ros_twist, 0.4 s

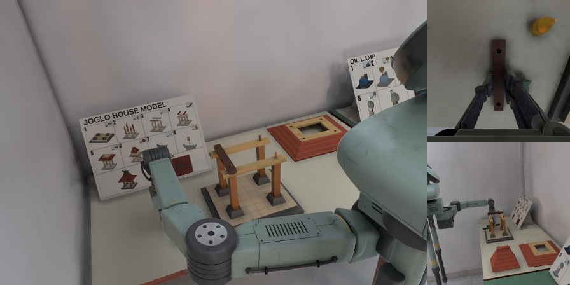R 681 341 20, 0 0 -100, -10 -100 0, 21. Base. Camera -74 477 768, 79 -32 -53, -43 -90 -10

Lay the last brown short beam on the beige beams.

twist: {linear: {x: 0.003, y: -0.005, z: 0.151}, angular: {x: 0.00, y: 0.00, z: 0.00}}
gripper: {position: 0.000}
cmd_vel: {linear: {x: 0.000, y: 0.000}, angular: {z: 0.000}}
